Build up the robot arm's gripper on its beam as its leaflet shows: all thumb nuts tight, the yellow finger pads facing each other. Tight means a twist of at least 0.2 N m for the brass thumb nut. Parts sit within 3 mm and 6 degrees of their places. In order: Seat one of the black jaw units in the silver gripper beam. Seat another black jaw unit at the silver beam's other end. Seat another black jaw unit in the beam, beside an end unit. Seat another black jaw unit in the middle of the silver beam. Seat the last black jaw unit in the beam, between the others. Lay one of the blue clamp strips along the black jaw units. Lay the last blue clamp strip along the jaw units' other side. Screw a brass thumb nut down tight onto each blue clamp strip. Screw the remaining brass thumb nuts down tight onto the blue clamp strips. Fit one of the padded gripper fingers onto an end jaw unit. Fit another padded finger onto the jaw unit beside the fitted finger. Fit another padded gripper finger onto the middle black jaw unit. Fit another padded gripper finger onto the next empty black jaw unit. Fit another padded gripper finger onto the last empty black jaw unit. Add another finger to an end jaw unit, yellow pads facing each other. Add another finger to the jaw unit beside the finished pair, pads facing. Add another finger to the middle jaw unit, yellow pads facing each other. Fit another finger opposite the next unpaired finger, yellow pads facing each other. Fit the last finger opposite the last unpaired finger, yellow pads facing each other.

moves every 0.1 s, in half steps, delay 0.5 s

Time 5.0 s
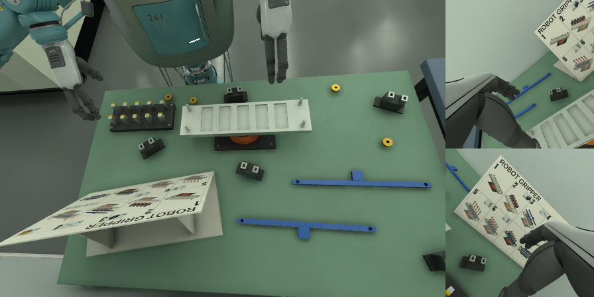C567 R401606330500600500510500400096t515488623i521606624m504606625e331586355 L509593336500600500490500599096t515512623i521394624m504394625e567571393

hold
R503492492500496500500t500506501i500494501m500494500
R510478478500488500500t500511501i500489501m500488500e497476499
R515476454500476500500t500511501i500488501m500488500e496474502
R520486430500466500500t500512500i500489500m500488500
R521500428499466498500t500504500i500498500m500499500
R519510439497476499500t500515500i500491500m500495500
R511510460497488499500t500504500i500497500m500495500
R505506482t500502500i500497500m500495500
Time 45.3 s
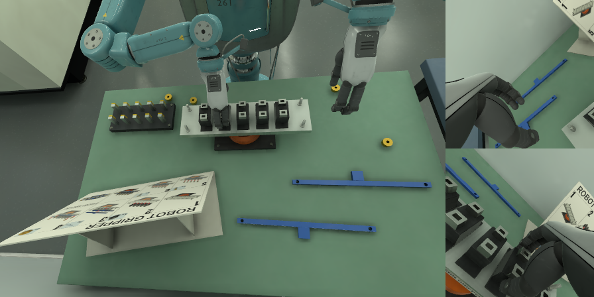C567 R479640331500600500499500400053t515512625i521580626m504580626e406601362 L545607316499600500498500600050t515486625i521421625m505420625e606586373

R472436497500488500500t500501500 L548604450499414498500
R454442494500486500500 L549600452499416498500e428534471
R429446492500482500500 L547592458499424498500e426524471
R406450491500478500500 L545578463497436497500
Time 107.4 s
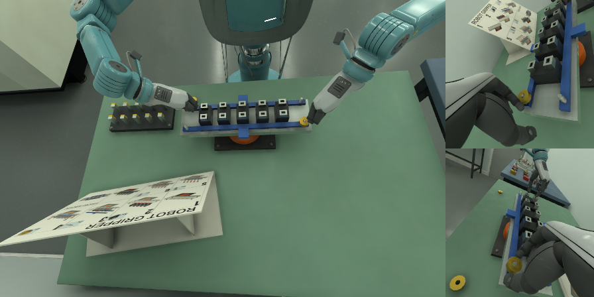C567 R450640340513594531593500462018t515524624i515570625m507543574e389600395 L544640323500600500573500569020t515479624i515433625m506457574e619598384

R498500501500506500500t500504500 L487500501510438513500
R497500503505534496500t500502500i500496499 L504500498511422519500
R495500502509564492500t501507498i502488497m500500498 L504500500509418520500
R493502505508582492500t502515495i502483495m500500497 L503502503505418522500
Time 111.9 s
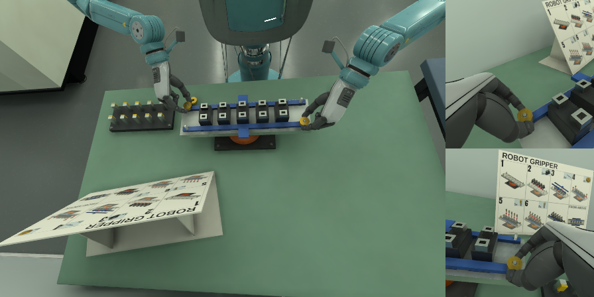C567 R449641341545587480458500409011t515530624i515566625m507545563e377598417 L536641320451587508517500599010t516471624i516436626m507455562e620604387

hold
R503500503501534502500 L499502498500526500500
R506500504503566503500 L498502496500548500500
R505498502506566504500 L498502496500548500500
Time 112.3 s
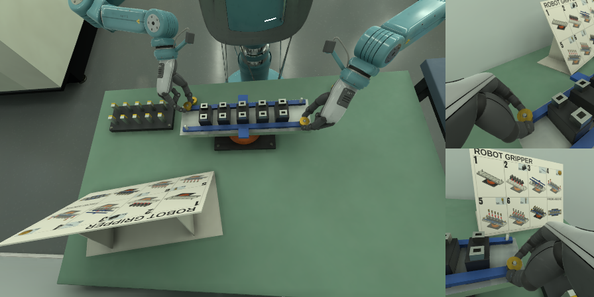C567 R449641341541586471441500419010t514530624i515565625m507545563e381603412 L536641320451587509518500598010t516471624i516436626m507455562e620604387

R505498502509548505500e560522432 L499500498500534500500
R507500501511536504500e541464429 L499500498500526500500
R507500501511534504500e529406422 L499502498500526500500
R504500500510534507500e531390427 L499502498500524500500
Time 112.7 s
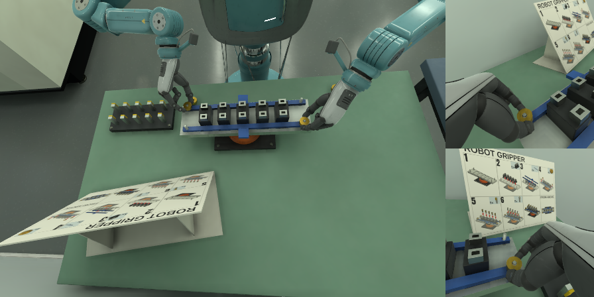C567 R449641341535587465429500429010t514530624i515565625m507545563e383606409 L536641320452587514529500596010t515471624i516436626m507455562e620604387

R500498500507524506500t506514496e526426454 L500500500500516500500
hold
hold
Rt507515496
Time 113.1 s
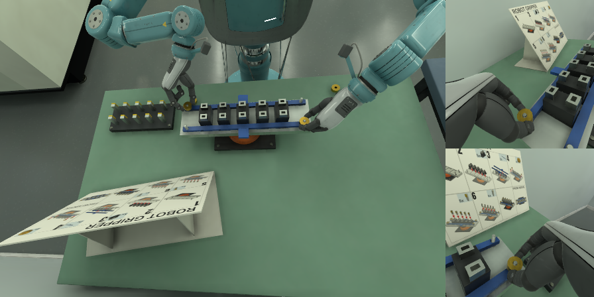C567 R450641341520590461410501457010t512531623i516566625m507545563e395609394 L535641320457587525551500586010t516471624i516436626m507455562e617603384

hold
L499502498500516500500
L498502496499548498500
R501500497 L494500496495576493500e425488448
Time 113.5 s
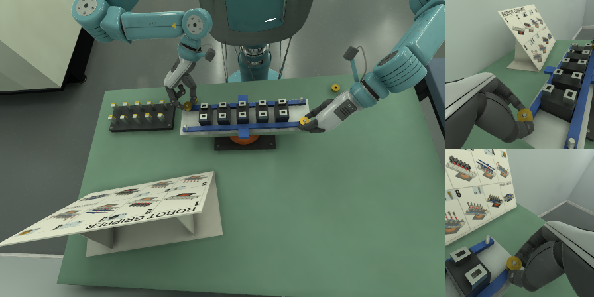C567 R450641342512592462405500469010t513531623i515565625m507545563e399595384 L535641320460587529559500581010t515471624i516436626m507455562e614604381

L493500499485586491500
L494498501483572490500
L496500502489540494500
hold
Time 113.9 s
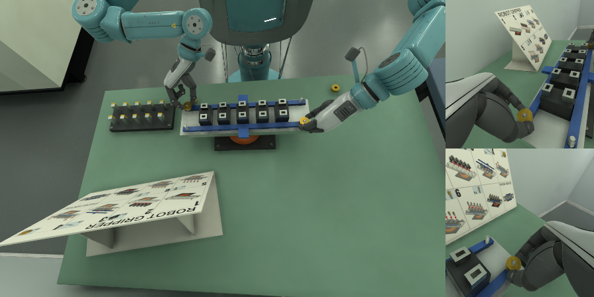C567 R450641342512592462405500469010t513530624i515565625m507545563e399594384 L535641320463587532566500575010t515471624i516436626m507455562e613604381

R501500497 Lt503484495
Rt507516495
Rt506513497i502486496 Lt502487496i502515495
Rt502505499i500495499 Lt501495499i501506499
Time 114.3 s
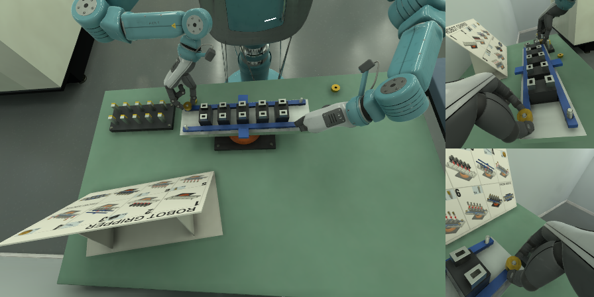C567 R450641342512592462405500469010t513530624i515564625m507545563e399594384 L535640320487591538595500532010t515471624i516436626m507455562e598602371

Rt500499500i500501500 Lt500501500i500499500
Rt500499500i500501500 Lt500501500i500499500
Rt500498500i500501500 L500500500t500502500i500499500
Rt501498500i501502500 Lt500502500i500498500
Rt501495500i500504500m500500501 Lt500505500i500494500m500500501
Rt502494500i500505500m500499505 Li500494499m500501505
Rt502496501i500503500m499500506 Li500497499m500501506
Ri500501500m499500506 Lm500500506
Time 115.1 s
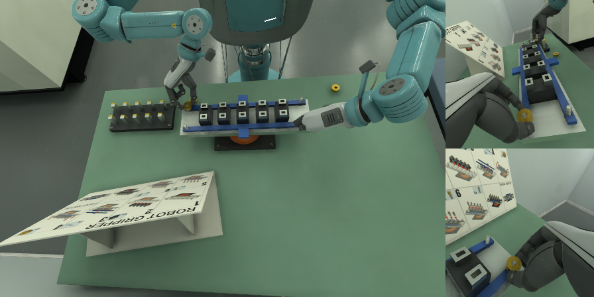C567 R450641342512592462405500469013t512529624i515567626m507545563e399594384 L535641320488592538595500530013t515473624i516434626m507455562e596601370

Rt501500500m500499505 Lm500500506
Rm500500502 Li499500500m500500505
Rm500500502 Lm500500504
Rm500500502
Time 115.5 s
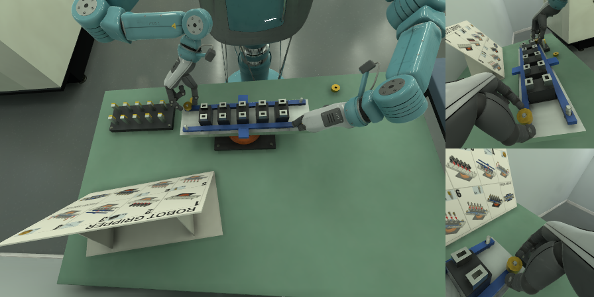C567 R450641341512592462405500469020t514523624i515571626m507545566e399594384 L535641320488592538595500530019t515477624i516429625m507456566e596601370

R500500500500496500500 L500500500500496500500
R497500499497466499500 L503502501503468501500
R495500498496430495500m500500501 L507502501503436501500
R493500499493408494500e404472610 L508500503503418503500e591504554
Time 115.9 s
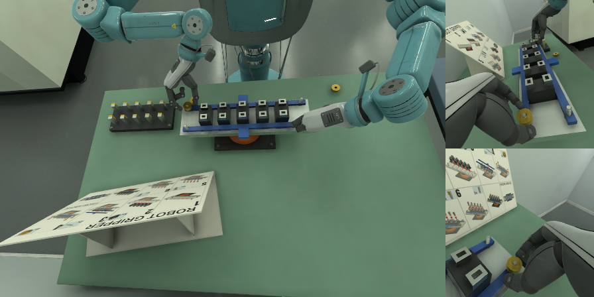C567 R450641341512592462405500469021t515523624i515572626m506544571e399594384 L535640320488592538595500530020t515478624i515428625m507456573e596601370

R493498499493402494500 L505498507504414505500
R494500496495402493500 L505500507504414505500
R493500494497404493500 L503502507502418505500e546504541
R496498495496416491500e474476564 L501500506501428506500e526516530
R497496493496432491500 L502500504501440506500
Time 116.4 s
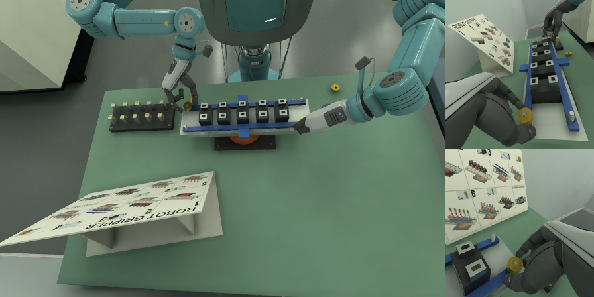C567 R450641341522591465415501448020t515523624i515572626m506544573e392593391 L535641320480591535586499551020t515478624i515428625m507456574e604603374

R497498493497440493500 L503500501500446504500
R497498493498454495500t500504500i500495500 L502502504502442504500
R498496495498476496500 L499500507502428504500
Rt500504500i500494500 L499500507500418504500
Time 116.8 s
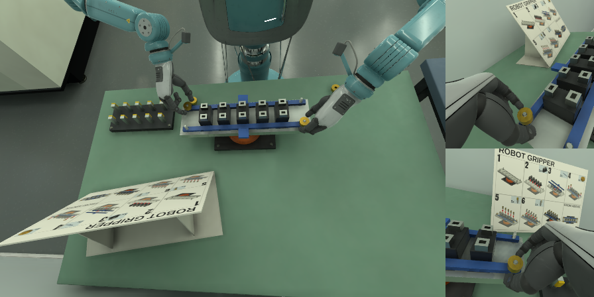C567 R450641341543589487467502405020t515523624i515572626m506544574e377588413 L536641321461590519542499591020t515478624i515428625m507456574e618602384

Rt500503500i500494500 L498500505496414506500
Rt500503500i500497500 L497498503495428504500t500496500i500504500
Rt500503500i500500499 L497498503499460503500e462512479
Rt500502500i500494499 L499502503500486500500t500496500i500504500
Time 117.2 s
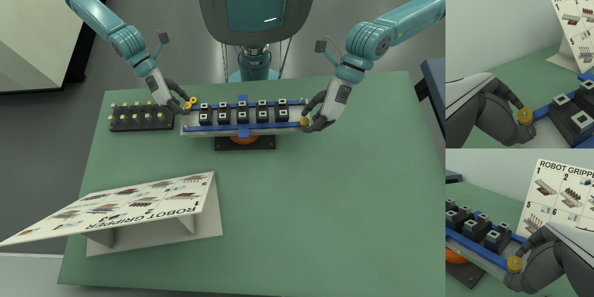C567 R449641341549587505510500401019t515523624i515571626m506544574e376585417 L536641321454589501501500600020t515478624i515428625m507456574e619605386

Rt501512497i502484496m500500498 L502502499t500497500i500504500
Rt502521493i504474491m500500497 Lt500497500i500504500
Rt502525490i505471488m500500497 Lt500497500i500505500
Rm500500497 Lt500501500i500501500
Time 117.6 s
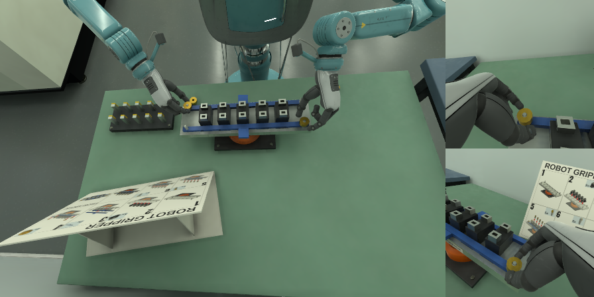C567 R449640341550587507513500401012t515528624i515566626m506544574e376585416 L535640321457586473448500585019t515477624i515429625m507456574e610613382

Rt502525491i505471488m500500497 Lt501492498i502509497m500500499
Rm500500497 Lt502481494i503519493m500500497
Rm500500497 Lt502474491i504525490
R501500502 Lt503475491m500500497
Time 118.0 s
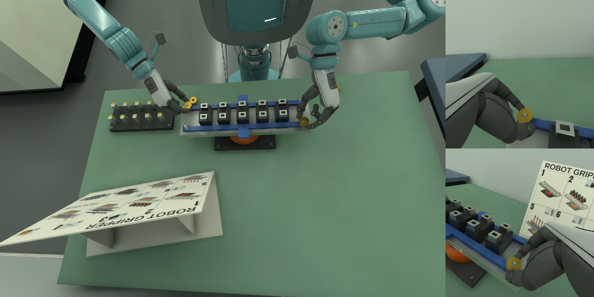C567 R449641340550587507513500401010t516529624i515564626m506544572e376585416 L536641321459586471442500582013t515473624i515434625m507456574e608613381

Ri505472488m500500497 Lt503475491m500500497
R502502504500510500500 Lm500500497
R501502506500532500500m500500497e497514512 Lm500500497
R501502508500548500500
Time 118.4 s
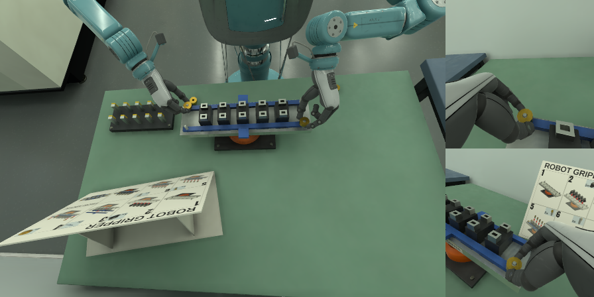C567 R449641340550587507513500401009t516530624i515563626m507544568e376585416 L536641321459586471443500582010t515472624i516436625m507456573e608613381

R502502510502560499500e503528501 Lm500500497
R504504509503574501500
R504504509500588500500 L500500500500504500500m500500497
R504502509498598501500t509523492m500501499 L501502497502536499500
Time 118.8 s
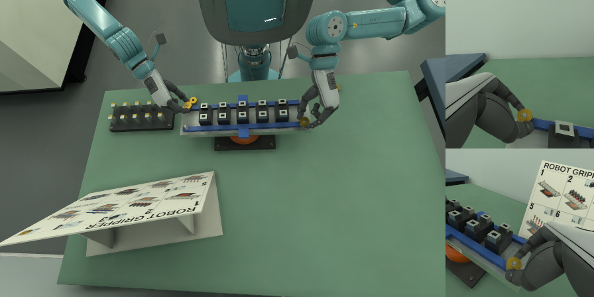C567 R449641340550587505511500401009t516530624i517563626m507544565e376585417 L535641321459586471443500582009t515470624i515437625m507456569e608613381

R503500507501598502500 L502502495502572499500m500499498
R502500505502568504500t513523492 L503502492502590499500
Rt512520494i501475490 L501502493500594500500e546456521
Rt507508499i500489497e510500487 L499500494501588502500
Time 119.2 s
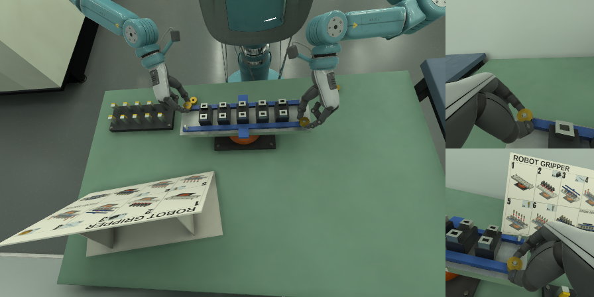C567 R449641341547587486470501405008t511532623i518564626m507544563e376590416 L535641321459586471443500582009t515470624i515436625m507456566e608613381

R499500503500504500500t501499500i499500500 L499500494501580502500
Rt501498500i498501500 L498500495501576502500
Rt501497500i499501499 L495500493501578502500
Rt501497500i499501499 L493500494500580500500
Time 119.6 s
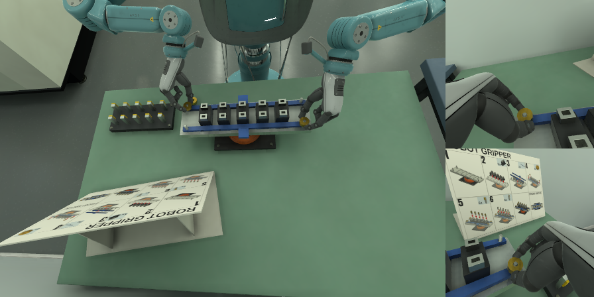C567 R450640341531587462421501438007t507533622i519564626m507545562e386598399 L536641321452587491481499598009t517471624i515437625m507455563e617608386

Rt501495500i500504499m500500501 L495498498499558503500t497475491
Rt504492501i499508499m500499505 Lt497479493i504520493
Rt505493502i497506500m500498507 Lt498491498i502509498
Rt505495502i497503500m500498508 Lt499500500i500499500
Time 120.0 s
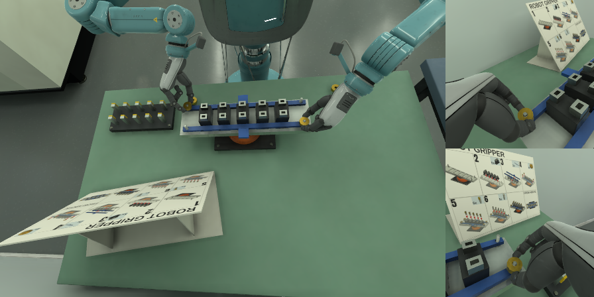C567 R450640341529587461419501441010t507531622i519566627m507545562e387598397 L536641320455587520538499592009t519470624i515437625m507455563e618602385

Rm500500506 Lt500501500
Rt502499500i499499500m500500504 Lt500502500i500499500
Lt500502500i500499500
Rt501500500m500500502 Lt499505500i500497500m500500501
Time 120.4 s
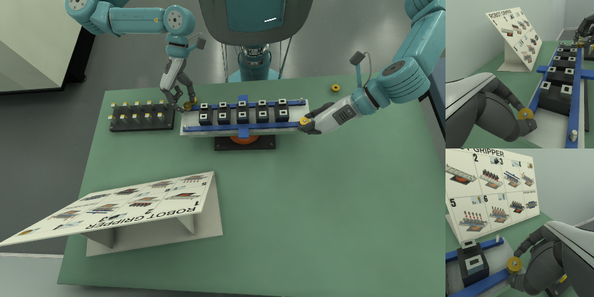C567 R450641341529587461419500442018t509525623i519571626m507545564e387598397 L535641320464587535570500571009t521471624i515437624m507455563e610604379

L500500500t497507500i500493500m500501505
Lt496505500i500492500m500502507
Lt496503500i500496500m499501507
Lm499500506
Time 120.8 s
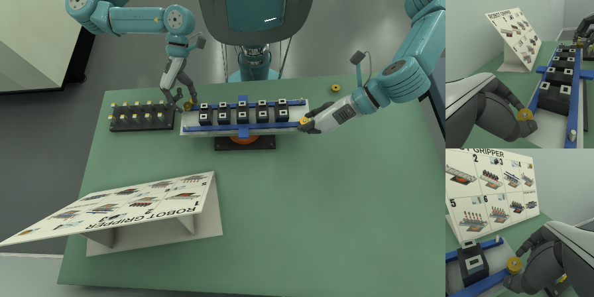C567 R450640341529587461419500442023t514520624i516574626m507543573e387598397 L535641320464586535571500571013t521473624i515434625m507455563e610604379

hold
hold
R497502499500476500500t501502500i500498500 L503500501499470498500t499498500m500500501e530488519
R496502495500452500500t501504499i500495499m500500499 L504502505499438498500t499497500i500502500
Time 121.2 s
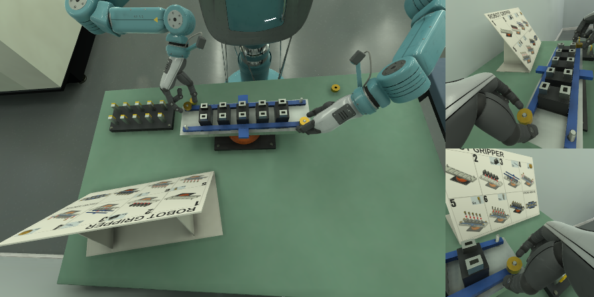C567 R450640342529587461419500442023t515520624i515573626m507543574e387598397 L535641320465587535571500571022t517479624i515426625m507457569e610604378

R495500498499438498500t501502500i500497500m499500500 L504498509498438501500t499498500i500501500m500500501
R497500497499430498500i499500500 L501496506499466503500t500495500i500504500
R495500493499424498500t500499500i500501500
R495500493499420498500i500501500 Lt500496500i500504500
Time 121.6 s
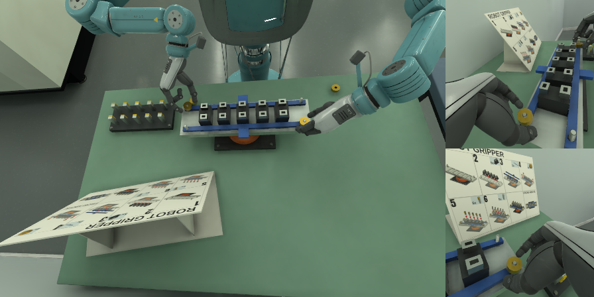C567 R450641341529587461420500440023t515521625i515573626m507543574e387598397 L535641320464587535569500572023t516479624i515426625m506456573e610604378

R497496493497436497500t500505500i500495500 Lt500496500i500504500
R498494495497466497500t500504500 Lt500496500i500504500
Rt500504500i500495500 Lt500496500i500504500
R500500500499498498500t500504500i500495500 Lt500501500i500504500
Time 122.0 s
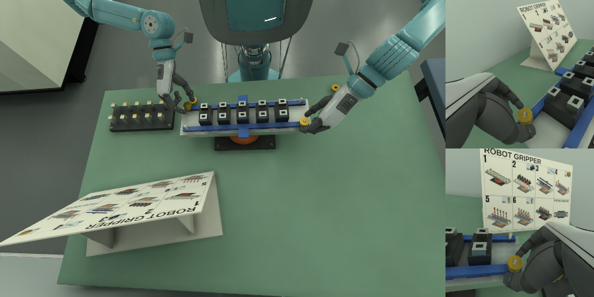C567 R450641341543588479454501411019t516523624i515571625m506543574e379593411 L536641320455587520541500591017t515475624i515428625m506457574e619601385

R500500500i500499500 Li500502500
R500500500t500504500 Lt501487496i502511497m500500499
Rt500504499i501492498 Lt502474491i503522492m500500497
Rt501516495i503479494m501500497 Lt504466486i505530486
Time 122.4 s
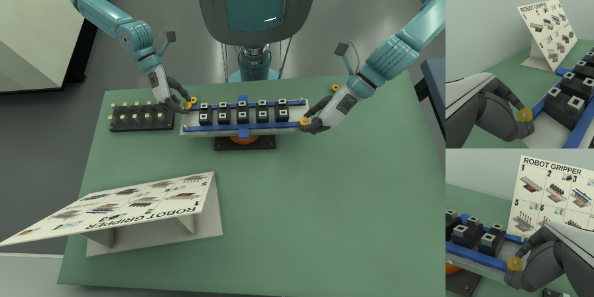C567 R449641341549587495489500401014t516526624i515567626m506543574e376590418 L536641320455587520541500591011t515471625i515433625m506457574e619601385

Rt502528489i505469487 Lt504468487m500500497
Rt503531487i506467485m500500497 Li506530487m500500497
Rt503532487i506467485m500500497 Lt504468486m500500497
Rm500500497 Lm500500497
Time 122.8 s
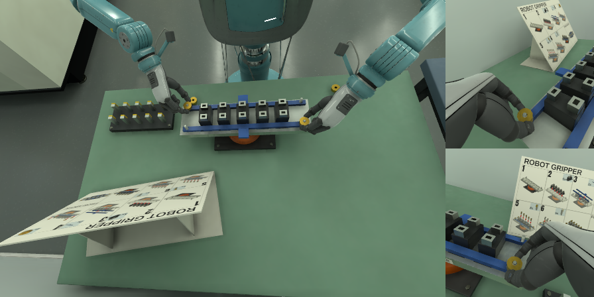C567 R449641341550587495489500401012t516529625i515567626m506543574e375590419 L536641320455587520541500591009t515470624i516435625m506457574e619601385

Rm500500497 L499500498500514500500
Rm500500497 L498502495500542500500m500500497
L495500493499566498500
Rt502531486m500500497 L493500494497578497500t502468486m500500497
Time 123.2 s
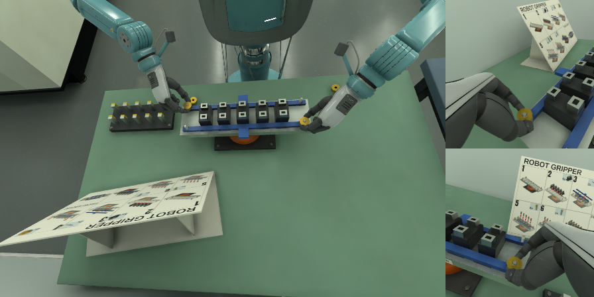C567 R449641341550587494489500401009t516530624i515564625m506543571e375590419 L536641320455587521541500591008t515469624i515436625m506456570e619601385

R501500502500514500500 L490498498493582494500
R502502505503544501500e505504482 L490496502485582491500t497467485m500499498
R503502507503568501500m500501498 L491496504485568491500
R503500507500578500500 L495496504491540495500t493467485m500499499
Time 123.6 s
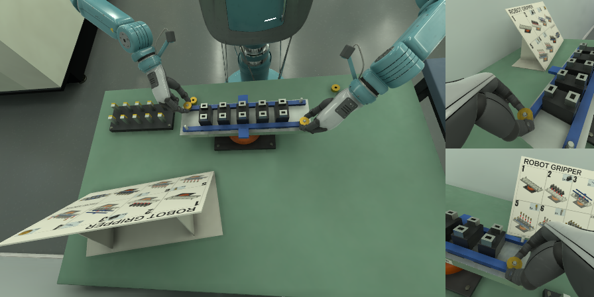C567 R449641341550587494489500401009t516530624i515564625m507543567e375590418 L536641320460587529558500582008t518469624i515436625m506456566e616602383

R501502508498580501500 Lt496481494i503516494
R502502505502580504500t510529488m500501499 Lt498498500i500502500m500501500
R502502505504568505500e559528411 Lt499501500i500499500m500501501
R500502504502538504500t515528489 L498498505t499502500i500499500
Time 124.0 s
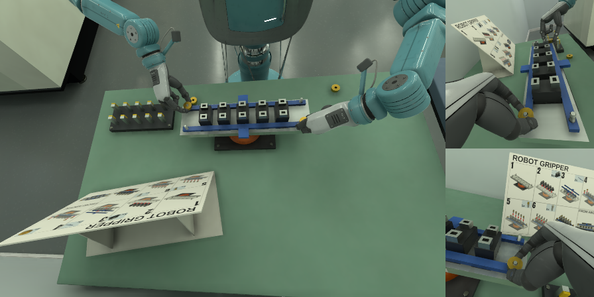C567 R450641341547587486470501405008t513531623i515564625m507544565e376590417 L535641319483591538592501540008t523470624i515437624m506456563e601602372

Rt510515496i502480493 Li500499500
R495502504501504502500t503501500i500498499 Lt499502500i500499500
Rt501499501i499501500 Lt497509500i500492500m500500503
Rt499498500i500502500 Lt495508500m500500506
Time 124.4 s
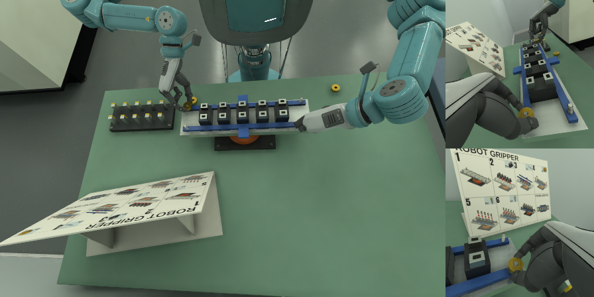C567 R450640341533587463425501434006t505534622i516565626m507545563e383596403 L535641319488592537595501530010t524471625i515435625m506456563e596601370

Rt499498500i500502500 Lt494505499i500496500m500500506
R500502500t500497500i500502500 Lm500500506
Rt503490501i500507500m500499504 Lt497500500m500500505
Rt506491502m500498507 Lm500500502
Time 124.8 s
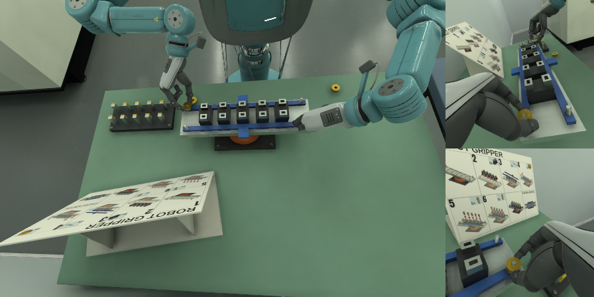C567 R449640342528587460418500442008t507533622i516565626m507545562e388598397 L535640320489592537596500529014t523473625i515433625m506456564e596600370

Rt507493501m500498507 Lm500500502
Rt505497501i499501500m500500506 Lt499500500
Rt503498500m500500505
Rt502499500i499499499
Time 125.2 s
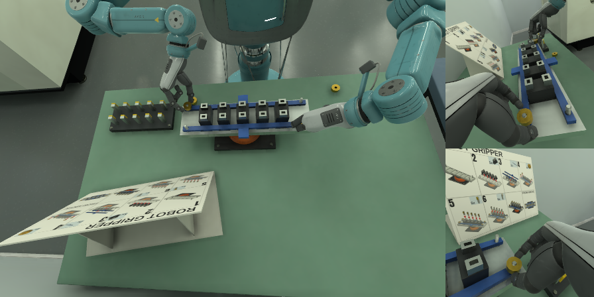C567 R450641342528588460418500443012t506530622i516568626m507545563e388598396 L535641320489592537596500529023t517480624i515427625m506456572e596600370

hold
hold
hold
L504500500503460501500t500498500i500501500
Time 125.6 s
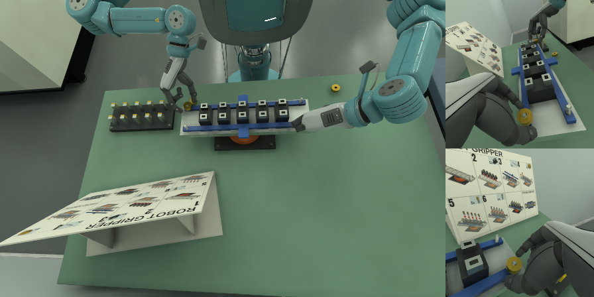C567 R450641341528588460418500443023t513521624i515574626m507543571e388598396 L535641320489592537596500529023t515480624i515427625m506457574e596600370

L507502501505422502500t500496500i500503500e593506548
R503496501 L509500505507406506500t501488498i502511498m500500498
R500492500 L507500506505406507500t500498500i500501500m499500500
R499482498 L503500507505410507500t500503501m500500501
R500472500 L502500510504416509500t499505501i499495501m500500501e544508540
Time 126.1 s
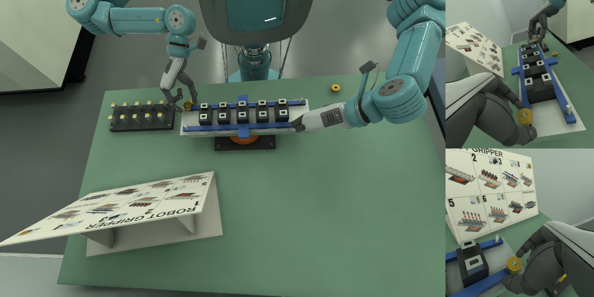C567 R450641341528588460418500443023t515520624i515573625m507543574e388598396 L535641320488592537595500531023t515480624i515427625m506457574e596600370

R501466497501496502500 L502500510502418510500e520546535
R500464489502486504500 L501502508501412508500e499566527
R501464487505470507500 L502498504499424507500t500493500i500504500e489552514
R496468491507452510500 L502496499498456505500
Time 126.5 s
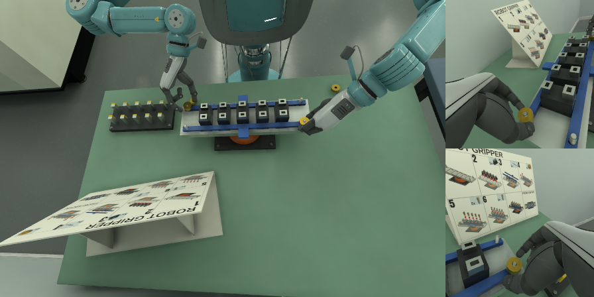C567 R450640341528588461418500443023t515520624i515573625m507543574e388598396 L536641320465590525556499583014t516474624i516432625m506457573e614600380

R495476502506438513500 L501500497t500494500i500504500
R491490519506428515500 Lt500495500i500504500
R489506535505422517500 Lt500500499i500504500
R489520544504420518500 Li500505500
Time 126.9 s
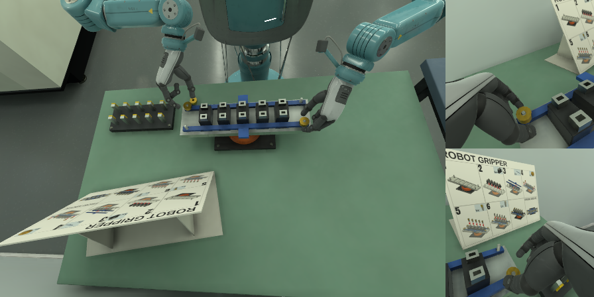C567 R450632340529588463422499437023t515520624i515573625m507543574e387594396 L535641321451587500500499600019t515477625i515429625m506457574e619607387

R491530548502418519500 Lt501490497i501508498m500500499
R491536548500416520500 Lt502479494i502516494m500500497
R494542546498416521500 L500502500500514500500t503470489i504524490m500500497
R497546543495418519500 L500502496502544499500m500500497
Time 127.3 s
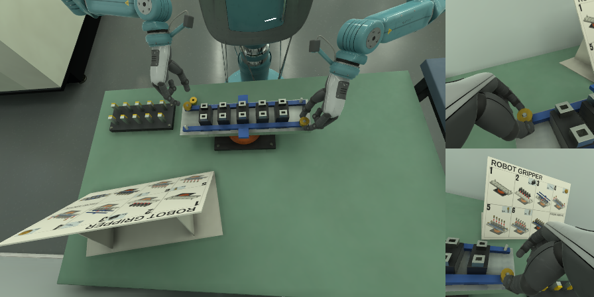C567 R449629343532593482458497409023t515520624i515573625m507543574e380589407 L536641321450587494488500599011t515471625i515433625m506457574e618610388

R501550537495418518500 L501502493502570499500t503473490m500500497
R502554530493418518500 L499500492500578500500m500500497
R505556522490420517500e504504479 L496500491498578501500t498473490m500500497
R506554515489426516500e508508468 L495498493500580500500
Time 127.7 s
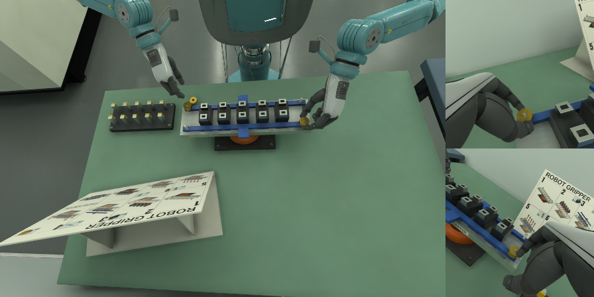C567 R446635353523597500517496402023t515520624i515573625m507543574e374587422 L535641321450587494489500599008t515470624i515435625m506457572e618610388

R507550506490440511500 L494496496501568502500t493472489m500500497
R505548502494462507500 L500496496499538503500
R504536500497480503500 Lt495485495i502513496m500500499
R503518501499492503500 Lt500499500i500501500m500500502
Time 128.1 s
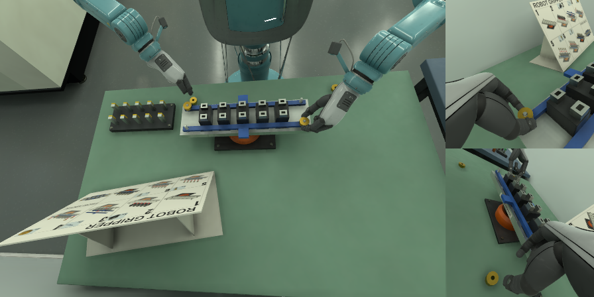C567 R446646361508600505569498428023t515520624i515573625m507543574e374588425 L536641320454587518535499594008t522469625i515436625m506456569e619606387

Lt500501500i500499500
Lt500501500i500498500
Lt499501500i500498500
Lt499502500i500498500
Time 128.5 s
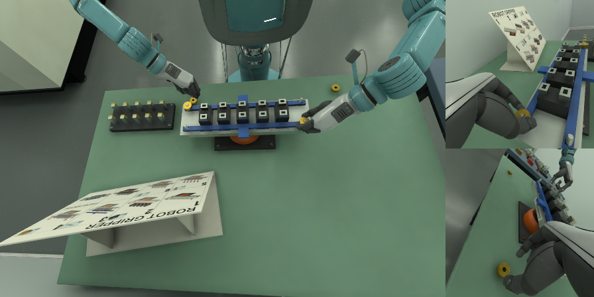C567 R447656362501600501590499457023t515520624i515573625m507543574e375590419 L534641321462586533567500574006t522468624i515437624m507456565e611607380

Lt496510499i500492500m500500502
Lt493510499
Lt494507499i500496500m500500502
Lt496501500m500500505
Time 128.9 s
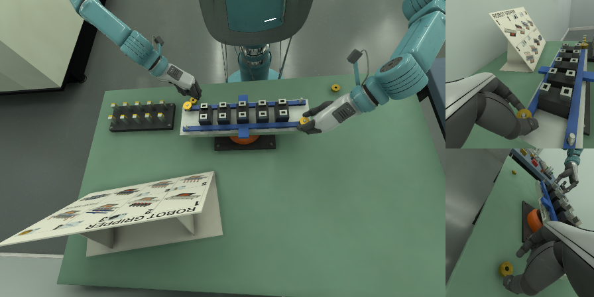C567 R447658362500600500591500459023t515520624i515573625m507543574e376591418 L535641320462586533567500574010t523471625i515435625m507456567e611607380

hold
hold
R500516500 Li500500501
R500532500t500502500i500498500
